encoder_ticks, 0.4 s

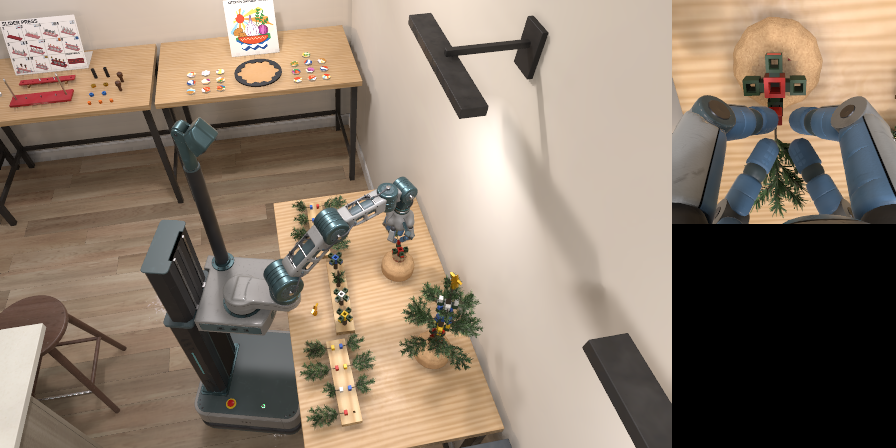R joints 2 -35 39 53 -3 88 -113, 625 263 189, 0 0 -100, -86 50 0, 21, tips 0 -20 157, 19 0 157, 0 20 157, -20 0 158. Torso joints 594. Base. Camera 499 -901 1665, -6 63 -77, 100 9 -1
2070,1645,2493,2653,2016,3047,757,21,0,-20,157,19,0,157,0,20,157,-20,0,158,594,0,0,2048

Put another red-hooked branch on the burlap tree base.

2111,1480,2313,2900,2042,2977,784,23,0,-20,157,21,0,157,0,21,157,-21,0,158,594,0,0,2048
